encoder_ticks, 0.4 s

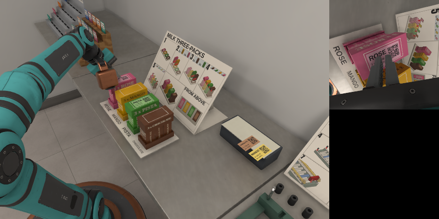R joints -55 -25 122 -28 66 152, 373 284 152, 53 1 -85, 85 2 53, 7. Base. Camera 80 -555 694, 42 64 -64, 84 -54 0
1417,1766,3433,1727,2799,3779,7,0,0,2048

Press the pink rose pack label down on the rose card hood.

1416,1767,3437,1727,2796,3781,8,0,0,2048
